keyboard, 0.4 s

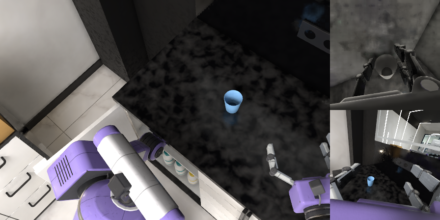R 241 822 315, -8 7 99, 100 2 8, 128. L 188 1498 865, 76 54 36, 50 -12 -86, 64. Camera 2070, -10 88 46, 99 11 0

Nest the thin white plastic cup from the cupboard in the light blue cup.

L> r5 x3
